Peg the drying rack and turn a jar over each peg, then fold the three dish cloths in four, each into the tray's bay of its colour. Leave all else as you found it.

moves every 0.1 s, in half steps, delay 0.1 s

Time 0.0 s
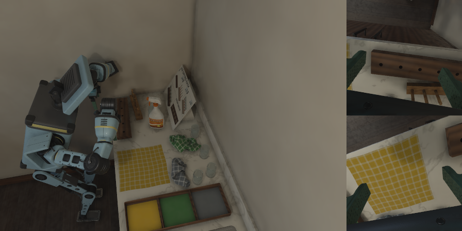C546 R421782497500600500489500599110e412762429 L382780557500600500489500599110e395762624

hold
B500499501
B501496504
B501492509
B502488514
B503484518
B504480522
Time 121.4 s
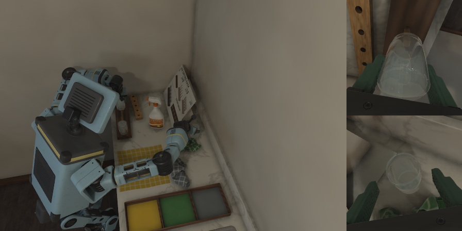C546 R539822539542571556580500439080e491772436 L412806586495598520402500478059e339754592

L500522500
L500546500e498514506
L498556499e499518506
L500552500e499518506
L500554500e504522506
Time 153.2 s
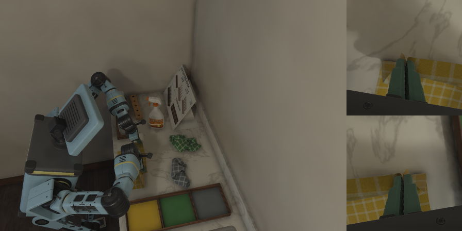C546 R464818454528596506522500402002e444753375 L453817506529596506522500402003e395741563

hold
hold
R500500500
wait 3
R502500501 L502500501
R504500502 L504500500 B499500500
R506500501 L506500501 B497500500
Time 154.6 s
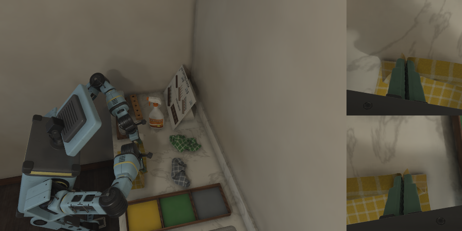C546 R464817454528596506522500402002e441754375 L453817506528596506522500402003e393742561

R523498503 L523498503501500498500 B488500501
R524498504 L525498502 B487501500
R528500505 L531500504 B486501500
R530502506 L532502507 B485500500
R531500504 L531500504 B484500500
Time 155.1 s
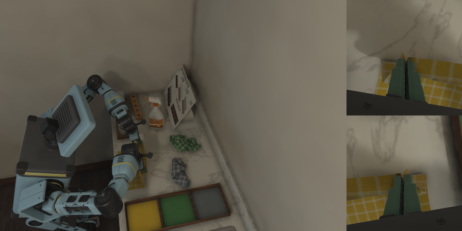C546 R464817455528596506522500402002e435755376 L453817506529596507522500402003e389744559

R532500503 L530498502 B483501500
R531498504 L531500504 B484501500
R530500506501500498500 L532500507 B484501501
R533502505 L533500505 B484501501
R531500504 L531500504 B484500500
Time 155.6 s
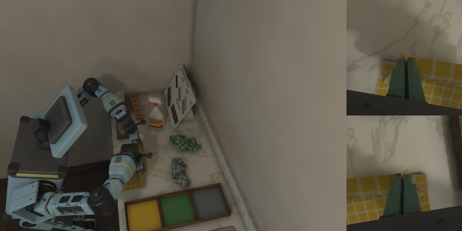C546 R464817455528596506522500402002e428757377 L453817506529596507522500402003e384747555

R528498505 L529500504 B485500500
R527500503 L527500503 B486501500
R526502505 L526502505 B487501500
R524500506 L524500506 B488500500
R521500502 L523500503 B489500500
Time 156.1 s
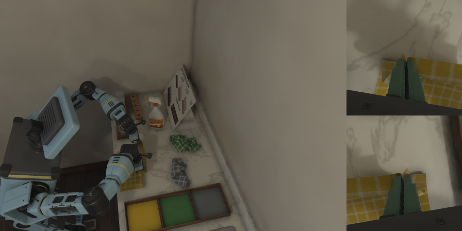C546 R464818454529596506522500402002e421759379 L453817506529596507522500402003e379750550

R520500500500502500500 L520500500 B491500500
R516500503 L514500502 B492500500
R514500504 L514500504 B494501501
R510500502 L510500502 B495501500
hold
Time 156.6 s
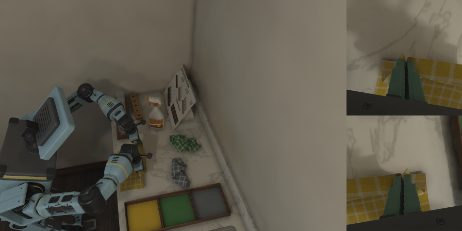C546 R464818454528596506521500402002e417760380 L453817506529596507522500402003e376751547

L503500499 B499500500
R503500499 L503500499
hold
hold
hold
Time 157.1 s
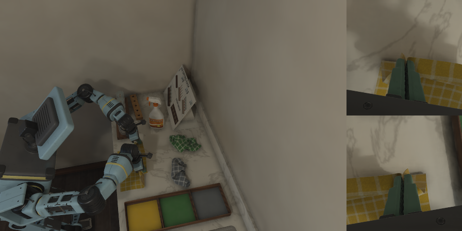C546 R464817454529596506521500402002e416760381 L453817506529596507522500402003e376752547

hold
hold
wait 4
R486508498503500488500 L486506498503500488500
R469514496506500476500 L471514496506500476500
R462514492505500472500 L461514494505500472500
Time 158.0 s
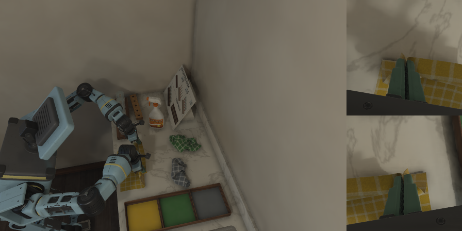C546 R462819454534594507521500402002e416760379 L451818505535593508522500402003e375751548

R463514491505500472500 L460514492505500474500
R465518491505500474500 L465516491505500474500
R466516494507500475500 L468518493507500475500
R467516495506500476500 L467518495506500476500e495506513
R467516495506500476500 L467518495506500476500e498520519
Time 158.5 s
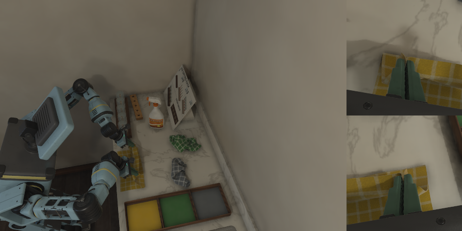C546 R452823452557581512521500402002e414759371 L441823503557581513522500402003e369746553

R469518496505500478500 L469520496505500478500e503524514
R472520495504500480500 L472522495504500480500
R476520496504500480500 L475520493504500480500
R477522497503500482500e507512514 L475522493503500482500
R477524497503500484500 L476522494503500484500
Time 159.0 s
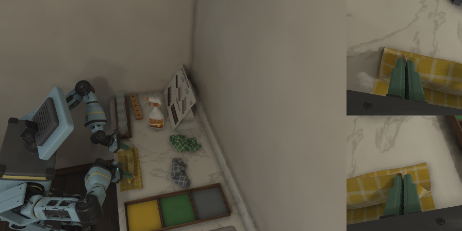C546 R443829451573566516521500402002e416762372 L432829502573566516522500402003e371753556

R478520495503500484500 L478522495504500485500
R479522493504500486500 L480520496504500485500
R479522493504500486500 L480522496502500486500
R480522496504500486500 L480522496502500486500
R480524496502500486500 L481522498504500486500e520526484
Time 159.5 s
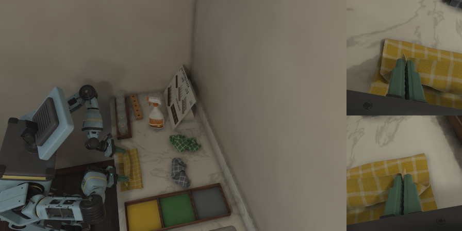C546 R438834449581556518522500402002e417767374 L427834500581556518522499402003e374759555

R480524496502500486500 L481524498504500486500
R480520496504500486500 L480522496504500486500
R488512497 L486512496
hold
R500502500
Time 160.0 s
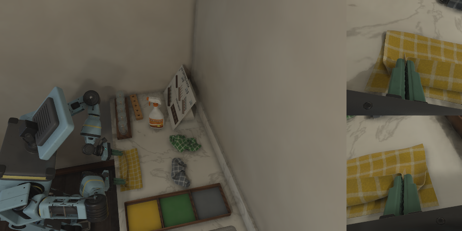C546 R434838448586547519522500402002e419774379 L423838500586547519522500402003e379766551

R500502500500500500500
hold
R502496501 L502498501
R512482503e496480498 L511484505
R521468502e494466493 L521470507
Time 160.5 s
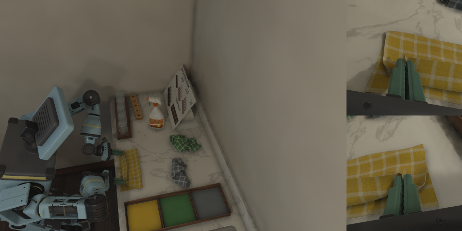C546 R434838448586547519522500402002e419774379 L423838500586547519522500402003e379766551

R524462504e494468489 L524462506e489466506
R523464503 L522460505
R524460504 L524456504
R524464506 L524462506
R528464505 L527464507
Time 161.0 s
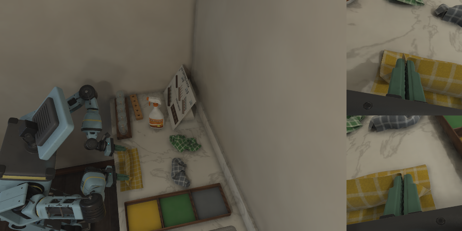C546 R440828450586547519522500402002e417767376 L430828501586547519522500402003e375758553

R533466505 L530468506e488476503
R536468507499500502500 L534470506e489474500
R538472508 L536470507499500502500
R538474508499500502500e494484493 L539472510498500504500
R541474507e493480495 L541474511
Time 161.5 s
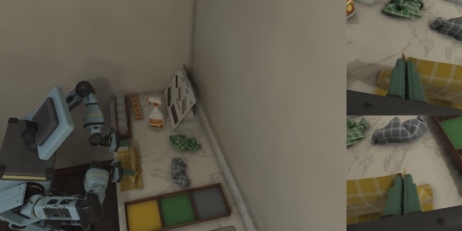C546 R450819452586548519521500402002e415761372 L439819503585548519522500402003e371752555

R541478507501500503500 L540478508499500502500
R543484507500500504500 L540486508
R543490507 L542490509499500502500
R540500508499500502500 L539500510498500504500e505500493
R535508509498500504500 L537506509500500504500
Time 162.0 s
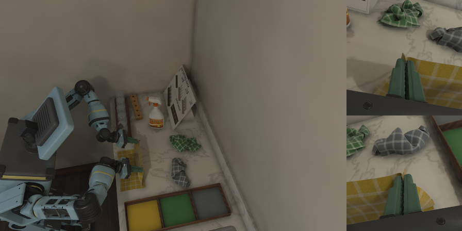C546 R462815454584551519522500402002e415759372 L451815506584551518522499402003e370750555

R534512508 L535510509
R534514508499500502500 L533512510499500502500
R531512509499500502500e503502514 L533508510499500502500
R519508506e501496513 L521506507
Re501502503
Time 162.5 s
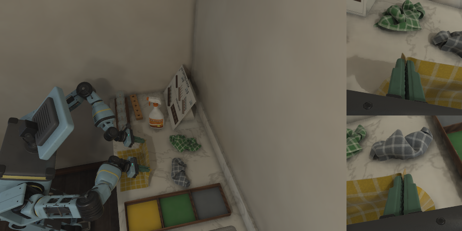C546 R471818456583553518522500402002e416760375 L460817508583553518522500402003e373753553

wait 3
R500500500
hold
hold
R501502498
hold
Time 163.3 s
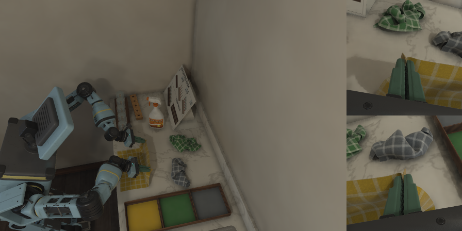C546 R470818456583553518522500402002e416761375 L459817508583553518522500402003e373753553

hold
R500500500
R492502499 L492504499
R476508494502500496500 L476510496500500496500e499502502
R466514492502500494500 L466514494501500494500
R463516491501500494500 L462516492502500494500
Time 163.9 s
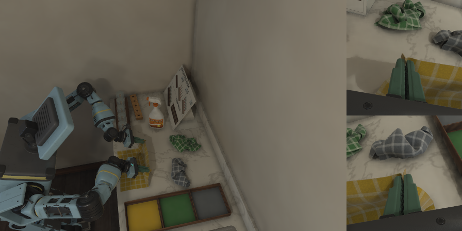C546 R468819456583552519522500402002e416761374 L457818508584552518522500402003e372753553

R465516491501500494500 L462518492502500494500
R468516493501502494500e502506505 L465518491501498494500
R470518494501502494500 L468520493501498494500e507508494
R469518496501500494500 L470520494502500496500e506508496
R472520495502500496500 L475518493502500496500e506514501
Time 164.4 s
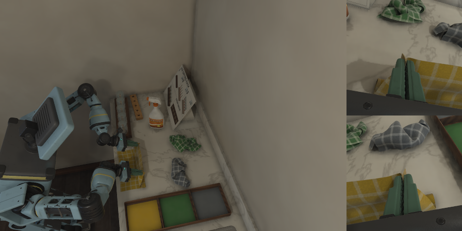C546 R459823454586547519521500402002e416764374 L447823506586546519522500402003e373756554

R476518496502500496500 L476520496502500496500e507518499
R476522494 L477526497502500496500e509514495
R478522495501500498500 L480524496e509518493
R481518494500500496500 L481518494501500498500e508516497
R482522497 L480522496501500498500e510516498
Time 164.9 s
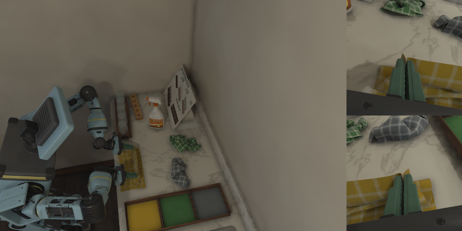C546 R452828452588544520522500402002e417768375 L441828504588543520522500402003e375760554

R482520497501500498500 L482520497500500496500
R483522495501500498500 L482522497
R483520495502500496500 L482520497502500496500
R481522494e502506520 L482522497e508508486
R480522496501500498500e500490530 L483522495501500498500e518490468
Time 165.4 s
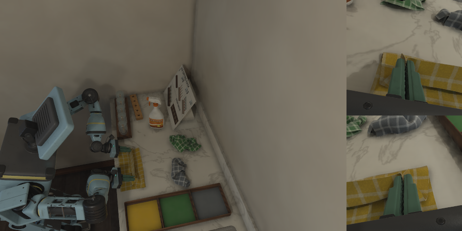C546 R447834451589541520522500402002e418773377 L436834503589541520522500402003e377765553

R483520495500502496500e501478539 L484520497501498498500e520476454
R486516496e500482537 L486518498501498498500e518480458
Re500490515 Le506490481
R498502499
hold
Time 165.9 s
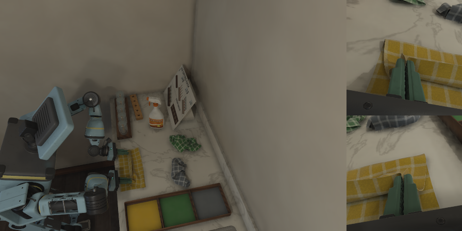C546 R443839450590539520521500402002e418769384 L432839502590539520522500402003e381762544

hold
hold
R494494498 L494496499
R488490497499500502500 L488492497499500502500
R485486496 L486488498
R485486496 L486490498
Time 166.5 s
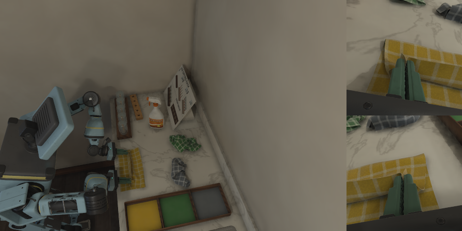C546 R442838450590540519521499402002e418769384 L431838502590540520522500402003e381761545

R483484495499500502500 L487490499
R485486494 L487488499
R491492496 L487488501499500502500e494486498
Re500496500 L487490501
L491494501
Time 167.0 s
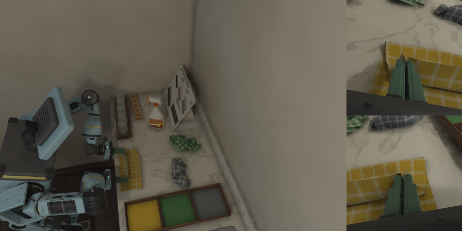C546 R438834449589541520522499402002e418767383 L427835501589540520521500402003e379758545

hold
hold
hold
R508476501500500504500 L508476501501498503500
R515452504499500506500e490456478 L514454502499498506500
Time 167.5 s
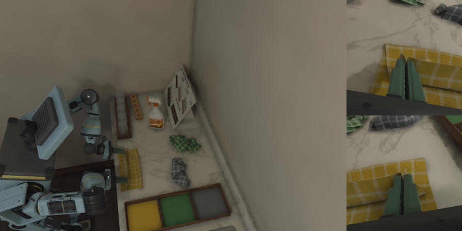C546 R438834449589541520522499402002e418766383 L426834501589541519521500402003e379757545

R518442503499502508500 L516446503499500508500
R518446503497500507500 L516448503497500507500e467470532
R520448504498500506500e482458475 L518446503497500507500e467480536
R520448504499500506500e481458479 L522446505499500508500e469480532
R523444503499500506500e482460477 L524442506499500506500e471488533
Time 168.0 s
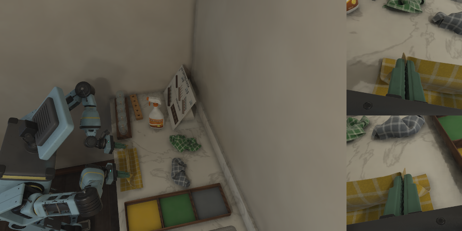C546 R442821450586547519522499402002e414755377 L430821502586547519522500402003e371748551

R524446504499500508500e482466477 L524446506498500506500e475494528
R526446505499500508500e482468481 L527446509498500506500e473482517
R527446507498500506500e482470486 L529444508499500506500e476474511
R531444509498500506500e484474491 L529442508499500506500e480490516
R533446510499502506500e485476494 L531444509499500506500e487498516
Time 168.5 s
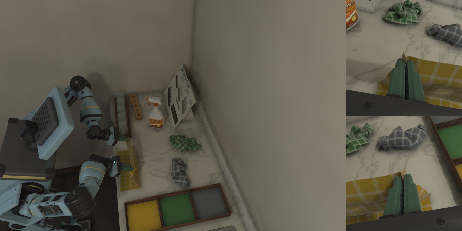C546 R449806452583552519522500402002e409745371 L437805503583552519522500402003e364744557

R535446510499500506500e486478496 L535444509498500506500e490490504
R534446508498500506500e488480497 L538442503498500506500e492480494
R533444505499500506500e487482499 L534444502499500506500e494478489
R534446508500500504500 L532446503499500506500e494480489
R535446510500500504500 L532446507498500504500e495484491
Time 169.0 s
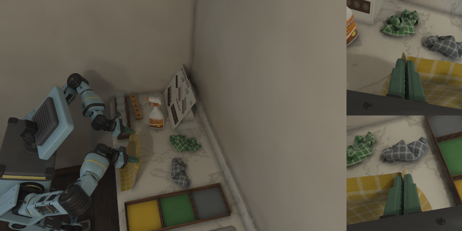C546 R458791454580558517521500402002e405739370 L446790505580558518522500402003e361740558

R535448510498500506500 L533448510498500504500e498486490
R535452509 L535456510498500504500
R534458506501500503500 L538462508498500504500
R535466504500500504500 L538468508
R537470505 L537470509499500502500
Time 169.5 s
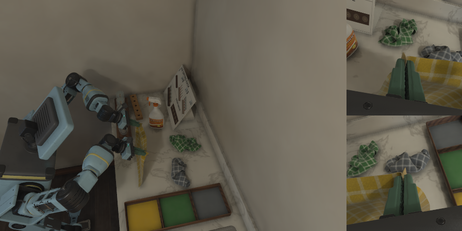C546 R468777456577561517521500402002e404736373 L456777507577561517522500402003e362737554

R536474507499500502500 L535474509499500502500
R534478506 L534476508499500502500
R534480506499500502500 L534480508499500502500
R534480506 L534482508499500502500
R534480506 L534482508
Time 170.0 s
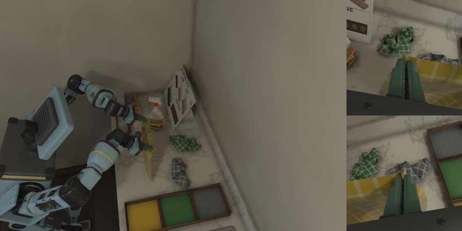C546 R477770458575564516521500402002e405737378 L466770509576563517522500402003e365738550

R531482504500500500500 L532482507499500502500
R519490502 L519490506
hold
hold
hold
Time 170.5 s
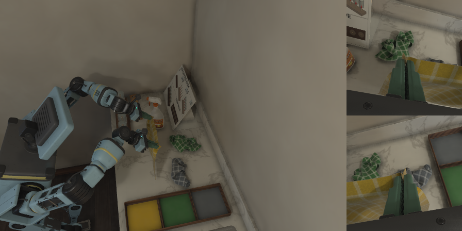C546 R484767459575564517522500402002e407738382 L472767511575564516522500402003e369739547

hold
hold
hold
hold
hold
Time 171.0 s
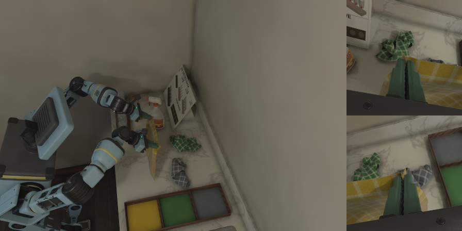C546 R484767459575564517522500402002e406738382 L472767511575564516522500402003e368739547

hold
hold
hold
hold
hold
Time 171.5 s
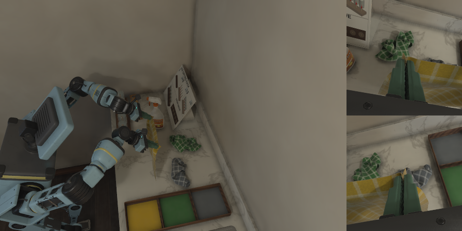C546 R483767459575564517522500402002e406738382 L472767511575564516522500402003e368739547

hold
hold
hold
hold
hold
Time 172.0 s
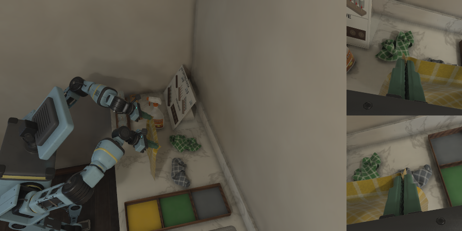C546 R483767459575564517522500402002e406738382 L472767511575564516522500402003e368739547

hold
hold
hold
hold
hold
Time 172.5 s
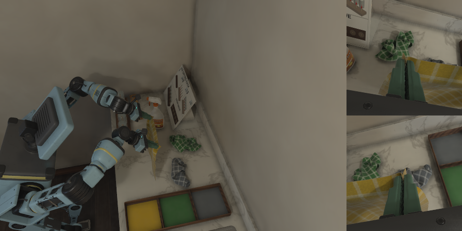C546 R483767459575564517522500402002e406738382 L472767511575564516522500402003e368739547

hold
hold
hold
hold
hold
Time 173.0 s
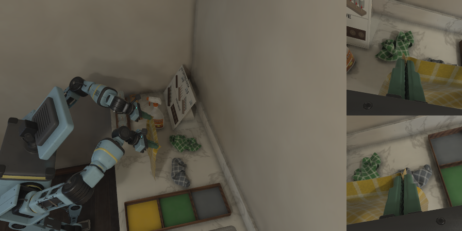C546 R483767459575564517522500402002e406738382 L472767511575564516522500402003e368739547

hold
hold
hold
hold
hold
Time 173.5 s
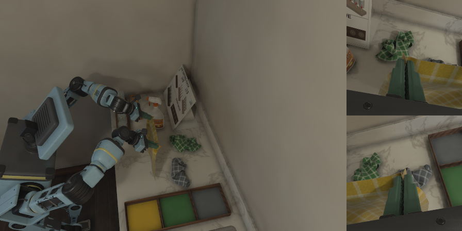C546 R483767459575564517522500402002e406738382 L472767511575564516522500402003e368739547

hold
hold
hold
R496512498 L496512500
R493526497 L492524499e496498505
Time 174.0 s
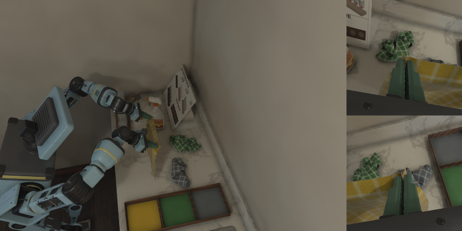C546 R483767459575564517522500402002e406738382 L472767511575564516522500402003e368739547

R490532498499500502500 L490532498
R488530497e499500493 L487528499
R480528496 L479528498
R472524495499500502500 L472526495501500503500
R466522492500500504500 L466522492500500504500
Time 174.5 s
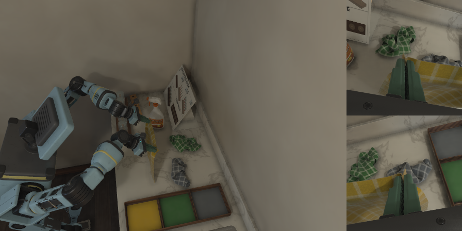C546 R480775458575564517522500402002e407739379 L468774510575564516522500402003e367740550

R465524491499500506500 L465524491498500506500
R464528493498500506500 L464526493498500506500
R462534492498502506500 L464532493499500506500
R460536492499500508500 L462536492499500508500
R460538492499500508500 L460540492499500508500e492498509
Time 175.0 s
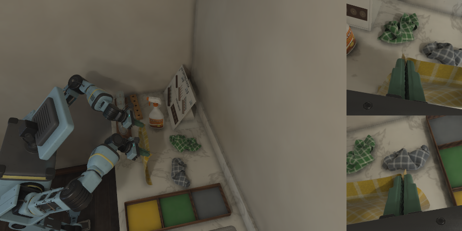C546 R470782456572568516521500402002e406739375 L459781508572568516522500402003e364740553

R462538492499500508500 L460542492499500508500
R463538491499500508500 L460540492499500508500
R463540491499500508500e499500493 L460540492499500508500
R461540490497500507500 L462540492499498508500
R460540492497500507500 L462540492499498508500
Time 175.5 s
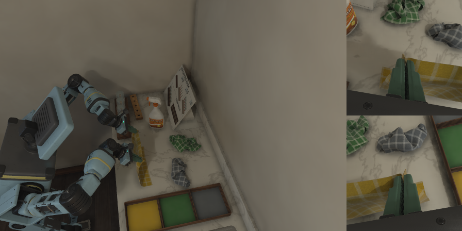C546 R459793454566573515522500402002e406740371 L447793505566573515522500402003e363741557

R461542490498500510500 L460540492499500508500
R461540490498500510500 L460538492499500508500
R458538491499500508500 L462540492498500510500
R461538490497500507500 L462540492498500510500e498504504
R463540491497500507500e502504501 L462540492497500507500
